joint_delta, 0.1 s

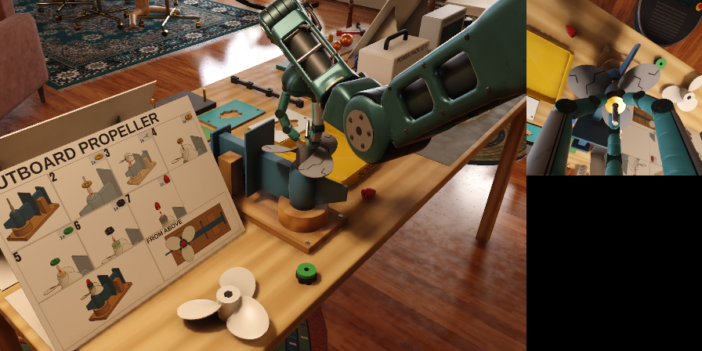R joints 29 38 73 -38 -95 -117, 495 -314 216, 0 0 -100, 21 98 -1, 26, tips 0 -21 152, 20 12 153, -17 10 152. Torso joints 798. Base. Camera 125 440 674, 44 -71 -55, -85 -53 0

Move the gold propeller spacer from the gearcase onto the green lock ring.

R500506517498482485485t500505499i493496498m504497498 B500500500
